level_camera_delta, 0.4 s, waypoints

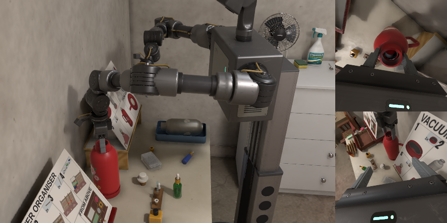R -136 735 1446, -34 61 -71, -90 -1 43, 110. L -257 860 1206, 0 100 0, -25 0 97, 61. Base. Camera 1955, 1 50 87, 100 -1 0

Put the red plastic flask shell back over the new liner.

R500500500 L500503500500501500490 B500500500
